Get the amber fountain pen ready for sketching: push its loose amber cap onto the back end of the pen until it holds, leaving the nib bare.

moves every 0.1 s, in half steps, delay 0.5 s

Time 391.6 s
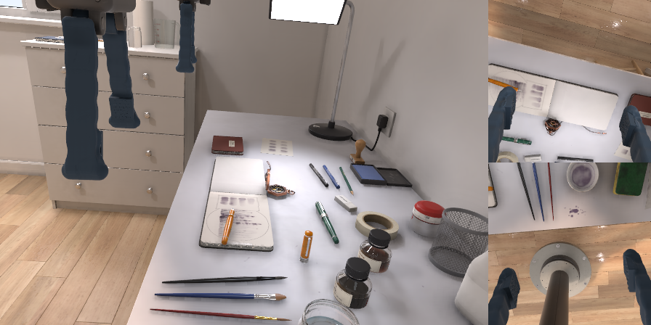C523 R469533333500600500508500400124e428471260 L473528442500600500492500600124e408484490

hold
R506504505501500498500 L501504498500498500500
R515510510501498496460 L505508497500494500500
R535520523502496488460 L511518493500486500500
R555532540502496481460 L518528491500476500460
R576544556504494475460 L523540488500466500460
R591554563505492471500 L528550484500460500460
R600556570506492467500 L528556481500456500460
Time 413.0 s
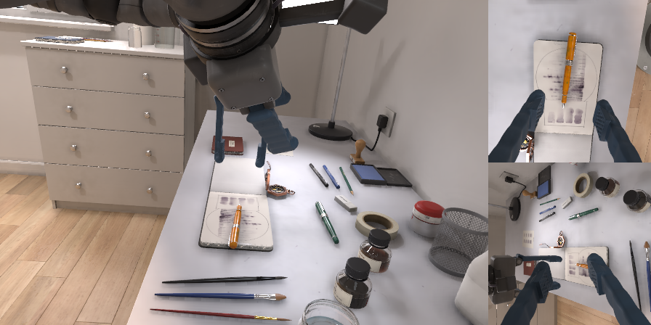C523 R514528349535563569514570430044e424503256 L504563401500600495401500511060e432497446

hold
hold
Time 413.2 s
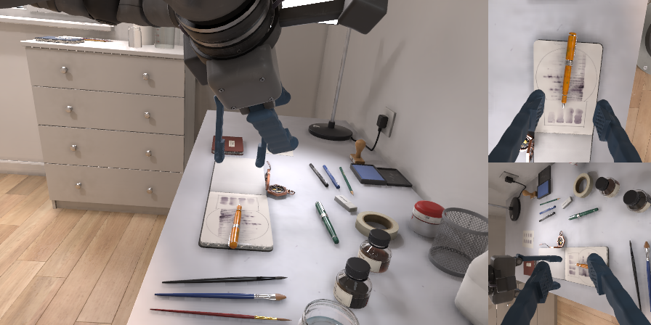C523 R514528349535563569514570430044e424503256 L504563401500600495401500511060e432497446

hold
hold
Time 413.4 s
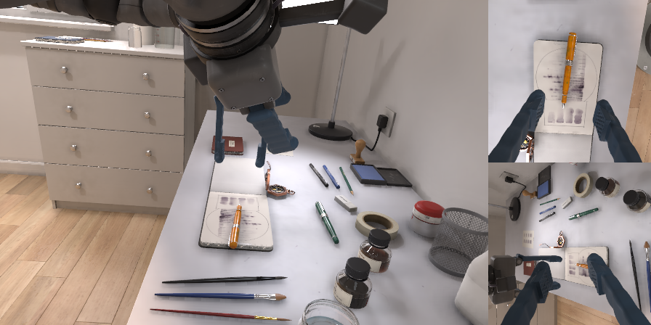C523 R514528349535563569514570430044e424503256 L504563401500600495401500511060e432497446

hold
hold
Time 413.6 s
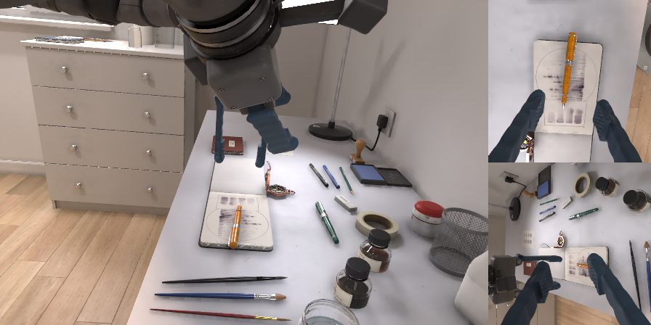C523 R514528349535563569514570430044e424503256 L504563401500600495401500511060e432497446

done
